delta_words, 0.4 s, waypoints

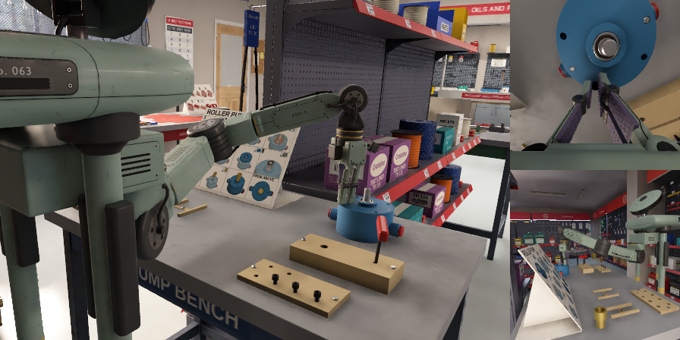R 239 299 972, 1 100 0, 35 0 -94, 9. Base. Camera 399, 1 24 97, 100 -3 0

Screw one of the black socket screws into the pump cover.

R down 2 tipaway 0 open 15
